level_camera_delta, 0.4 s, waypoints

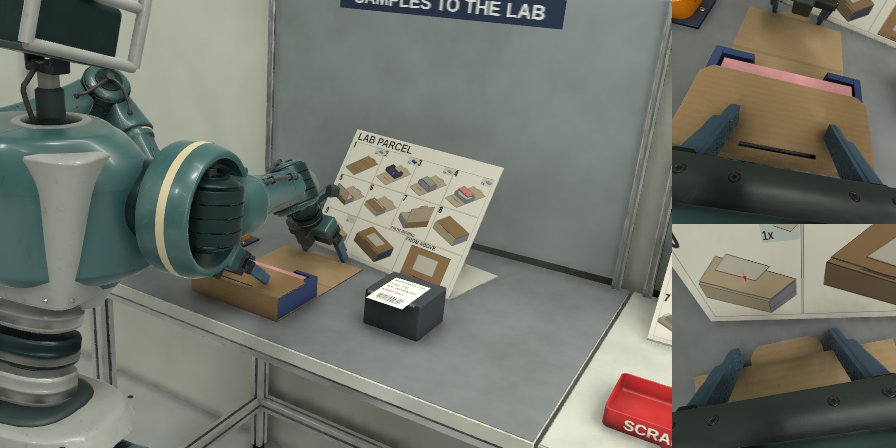R 10 649 1589, 31 82 48, 84 0 -54, 95. L -152 598 1338, 42 63 65, 84 0 -54, 95. Base. Camera 665, 2 34 94, 100 -6 0

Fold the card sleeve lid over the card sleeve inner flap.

R501501500500500500460 L499506499498500501500 B500500500
